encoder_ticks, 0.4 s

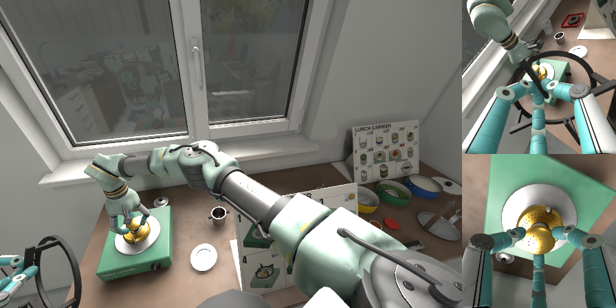R joints 85 -1 -101 51 -115 93 143, 602 12 135, 0 0 -100, 49 87 0, 42, tips 0 -29 146, 25 14 146, -25 14 146. L joints 58 75 -63 123 123 -37 62, 456 187 308, 37 -82 -43, -91 -41 0, 0, tips 0 11 146, 4 -4 145, -6 -4 145. Torso joints 426. Base. Head -34 35. Camera 100 -46 698, 67 -46 -58, -56 -83 0
3011,2041,894,2623,742,3102,3674,42,0,-29,146,25,14,146,-25,14,146,2703,2896,1326,3453,3451,1630,2748,0,0,11,146,4,-4,145,-6,-4,145,426,0,0,2048,1658,2451

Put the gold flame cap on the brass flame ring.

2985,2030,891,2593,738,3081,3667,28,0,-18,142,7,5,138,-7,5,139,2703,2896,1326,3453,3451,1630,2750,31,0,-15,128,-24,14,117,23,14,117,426,0,0,2048,1659,2451
